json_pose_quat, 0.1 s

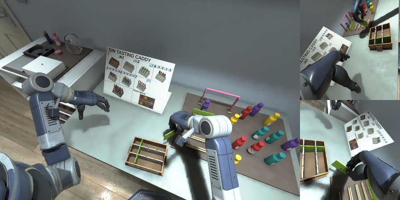R 413 -67 137, 2 3 -100, 78 63 3, 0, tips 15 40 124, 24 53 125, 7 53 125, -10 43 56, -22 42 51. L 427 300 183, 0 0 -100, -50 87 0, 96, tips 15 12 123, 21 -106 124, 4 -106 125, -13 -107 122, -28 -104 102. Base. Camera 108 10 710, 63 8 -78, 12 -99 0
{"right": {"position": [0.413, -0.067, 0.137], "rotation": [0.002, 0.431, 0.902, 0.017], "gripper": 0.000, "thumb": [0.015, 0.040, 0.124], "index": [0.024, 0.053, 0.125], "middle": [0.007, 0.053, 0.125], "ring": [-0.010, 0.043, 0.056], "little": [-0.022, 0.042, 0.051]}, "left": {"position": [0.427, 0.300, 0.183], "rotation": [0.001, 0.258, -0.966, 0.000], "gripper": 0.096, "thumb": [0.015, 0.012, 0.123], "index": [0.021, -0.106, 0.124], "middle": [0.004, -0.106, 0.125], "ring": [-0.013, -0.107, 0.122], "little": [-0.028, -0.104, 0.102]}, "base": [0.000, 0.000, 0.000]}

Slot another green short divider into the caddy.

{"right": {"position": [0.393, -0.041, 0.137], "rotation": [0.000, 0.355, 0.935, 0.021], "thumb": [0.016, 0.050, 0.120], "index": [0.023, 0.048, 0.123], "middle": [0.006, 0.047, 0.123], "little": [-0.021, 0.042, 0.051]}, "left": {"position": [0.428, 0.300, 0.183]}}
